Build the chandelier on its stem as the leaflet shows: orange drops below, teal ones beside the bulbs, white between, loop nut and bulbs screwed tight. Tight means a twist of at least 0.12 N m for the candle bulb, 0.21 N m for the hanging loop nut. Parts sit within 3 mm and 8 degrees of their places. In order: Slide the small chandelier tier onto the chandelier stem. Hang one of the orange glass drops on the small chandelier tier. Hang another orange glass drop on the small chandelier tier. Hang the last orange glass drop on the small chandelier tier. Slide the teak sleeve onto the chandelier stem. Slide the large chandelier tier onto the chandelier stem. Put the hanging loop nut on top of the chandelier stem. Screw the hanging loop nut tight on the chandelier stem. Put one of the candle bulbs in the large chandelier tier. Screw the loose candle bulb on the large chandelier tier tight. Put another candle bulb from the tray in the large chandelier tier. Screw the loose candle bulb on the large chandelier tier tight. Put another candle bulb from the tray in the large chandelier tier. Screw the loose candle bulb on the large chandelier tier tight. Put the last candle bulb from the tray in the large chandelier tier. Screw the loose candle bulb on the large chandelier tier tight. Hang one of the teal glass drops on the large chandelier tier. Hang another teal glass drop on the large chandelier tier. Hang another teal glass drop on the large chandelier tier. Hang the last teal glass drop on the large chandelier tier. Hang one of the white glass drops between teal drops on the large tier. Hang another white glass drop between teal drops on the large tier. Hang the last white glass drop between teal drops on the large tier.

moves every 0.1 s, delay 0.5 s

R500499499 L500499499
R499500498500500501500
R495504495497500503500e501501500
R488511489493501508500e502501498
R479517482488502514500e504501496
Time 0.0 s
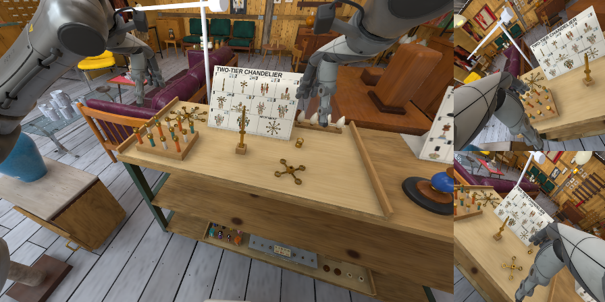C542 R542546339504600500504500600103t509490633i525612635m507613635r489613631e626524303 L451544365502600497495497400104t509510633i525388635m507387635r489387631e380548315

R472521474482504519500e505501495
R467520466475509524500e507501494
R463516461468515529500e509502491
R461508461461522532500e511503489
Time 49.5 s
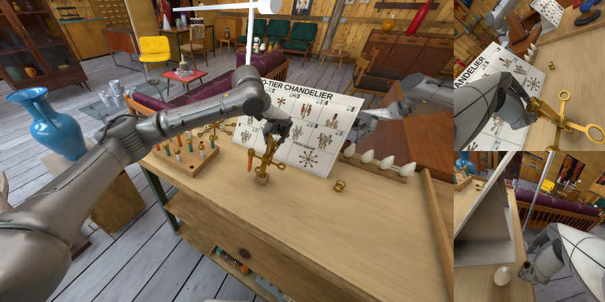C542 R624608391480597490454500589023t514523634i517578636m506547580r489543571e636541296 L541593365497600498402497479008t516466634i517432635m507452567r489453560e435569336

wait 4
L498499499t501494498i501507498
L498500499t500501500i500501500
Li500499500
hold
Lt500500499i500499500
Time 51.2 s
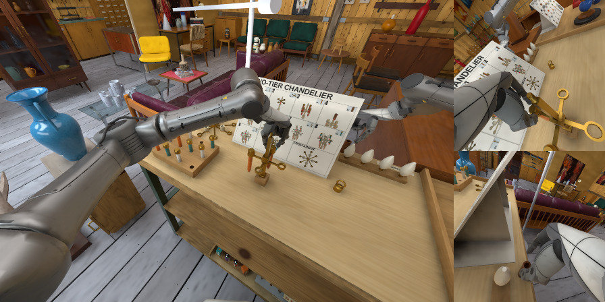C542 R624608391480597490454500589023t514523634i517578636m506547580r489543571e635541296 L540588365498600498402497479017t515472634i517425636m507452569r489454561e434567336

L450505514502500501500m500500502
L449506515502500501500
L448505515m500499501
L448504515501500501500
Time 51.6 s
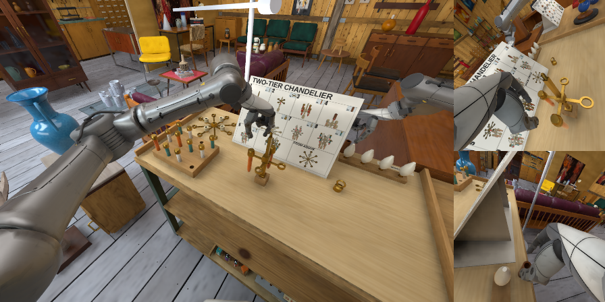C542 R624608391480597490454500589023t514523634i517578636m506547580r489543571e636541296 L525585370498600501402498479020t514475634i516423636m507454578r489456569e424565335

L448503514502500501500
L448502514502500501500
L448502515502500501500
L448504516502500501500
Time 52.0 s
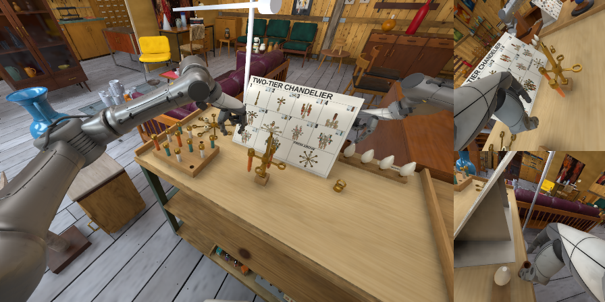C542 R625608391480597490454500589023t514523634i517578636m506547580r489543571e636541296 L503587377497600504402498479020t514475634i516423636m507454580r489456571e408565330

L448505515502500501500
L450505515502500501500
L455504513
L465503510501500500500
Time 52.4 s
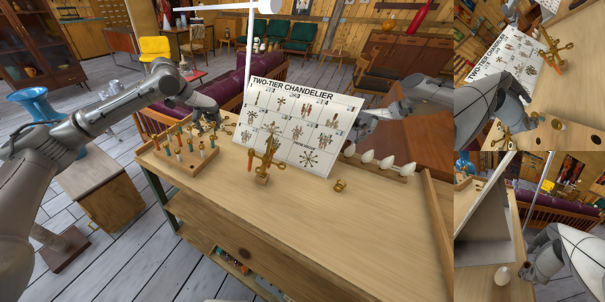C542 R625608391480597490454500589023t514523634i517578636m506547580r489543571e636541296 L479589384496600508402497479021t514475634i516423636m507453580r489456571e391566322

L475500507
L487499503501500501500
hold
hold
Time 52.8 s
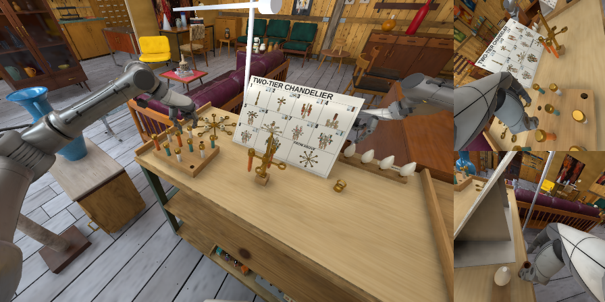C542 R625608391480597490454500589023t514523634i517578636m506547580r489543571e636541296 L460591390495599510402497479021t514475634i516423636m507453580r489456571e384565317

hold
hold
hold
hold
